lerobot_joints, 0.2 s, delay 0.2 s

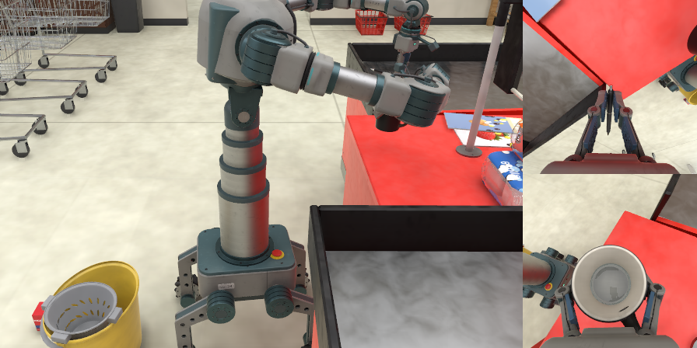R joints 81 20 -90 82 -64 57 117, 475 93 823, -27 65 -71, 92 38 -1, 76. L joints 100 41 -98 79 -87 91 -13, 579 280 885, -7 8 -99, -78 -62 0, 11. Torso joints 281. Base. Camera -84 -1236 1405, 10 86 -50, 99 -12 -1
{"right_j1.pos": 81.1, "right_j2.pos": 19.6, "right_j3.pos": -90.1, "right_j4.pos": 82.5, "right_j5.pos": -63.6, "right_j6.pos": 57.0, "right_j7.pos": 116.9, "right_grip.pos": 79, "left_j1.pos": 100.4, "left_j2.pos": 40.6, "left_j3.pos": -98.1, "left_j4.pos": 79.1, "left_j5.pos": -86.8, "left_j6.pos": 91.3, "left_j7.pos": -13.5, "left_grip.pos": 11, "t1.pos": 281.5, "forward.pos": 0.0, "left.pos": 0.0, "turn_left.pos": 0.0}

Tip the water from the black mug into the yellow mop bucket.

{"right_j1.pos": 81.2, "right_j2.pos": 20.0, "right_j3.pos": -90.2, "right_j4.pos": 83.3, "right_j5.pos": -63.7, "right_j6.pos": 56.9, "right_j7.pos": 117.3, "right_grip.pos": 69, "left_j1.pos": 100.4, "left_j2.pos": 40.6, "left_j3.pos": -98.1, "left_j4.pos": 79.2, "left_j5.pos": -86.8, "left_j6.pos": 91.3, "left_j7.pos": -13.4, "left_grip.pos": 0, "t1.pos": 281.6, "forward.pos": 0.0, "left.pos": 0.0, "turn_left.pos": 0.0}
